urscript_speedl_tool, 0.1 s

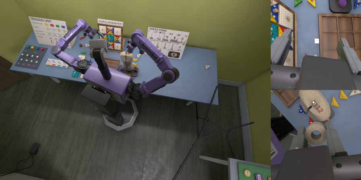R -43 906 700, -26 94 22, 65 0 76, 37. L -357 1083 959, 66 71 -25, -35 0 -94, 89. Base. Camera 1331, -1 93 36, 100 1 0

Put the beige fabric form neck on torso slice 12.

speedl(in_tool([0.074, 0.000, 0.072, 0.00, 0.00, 0.00]), a=5) # right
rq_move(255) # right
speedl(in_tool([0.000, 0.000, 0.000, 0.00, 0.00, 0.00]), a=5) # left
rq_move(15) # left
set_base([0.000, 0.000, 0.00])
